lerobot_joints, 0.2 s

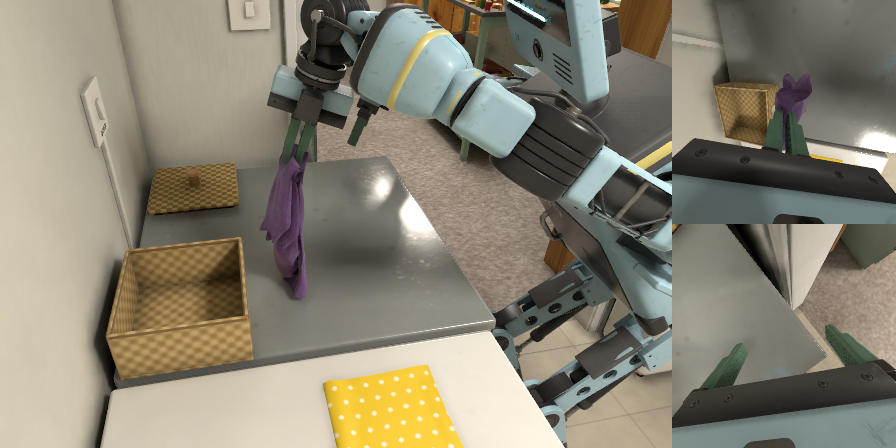R joints 137 65 -74 126 -91 107 -97, 464 -324 92, 31 -14 -94, -42 -91 0, 110. L joints 156 7 -91 50 102 -95 123, 657 59 224, 30 -6 -95, -93 20 -31, 6. Torso joints 256. Base. Camera 719 745 558, -15 -82 -55, -98 18 1
{"right_j1.pos": 137.1, "right_j2.pos": 65.4, "right_j3.pos": -73.6, "right_j4.pos": 125.8, "right_j5.pos": -91.0, "right_j6.pos": 106.8, "right_j7.pos": -97.0, "right_grip.pos": 100, "left_j1.pos": 155.7, "left_j2.pos": 6.7, "left_j3.pos": -91.4, "left_j4.pos": 50.3, "left_j5.pos": 101.5, "left_j6.pos": -95.3, "left_j7.pos": 123.0, "left_grip.pos": 6, "t1.pos": 256.4, "forward.pos": 0.0, "left.pos": 0.0, "turn_left.pos": 0.0}

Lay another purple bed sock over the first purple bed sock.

{"right_j1.pos": 137.1, "right_j2.pos": 65.4, "right_j3.pos": -73.6, "right_j4.pos": 125.8, "right_j5.pos": -91.0, "right_j6.pos": 106.8, "right_j7.pos": -97.0, "right_grip.pos": 100, "left_j1.pos": 155.8, "left_j2.pos": 6.7, "left_j3.pos": -91.4, "left_j4.pos": 50.4, "left_j5.pos": 101.5, "left_j6.pos": -95.3, "left_j7.pos": 123.0, "left_grip.pos": 4, "t1.pos": 256.4, "forward.pos": -0.2, "left.pos": -0.2, "turn_left.pos": 0.0}
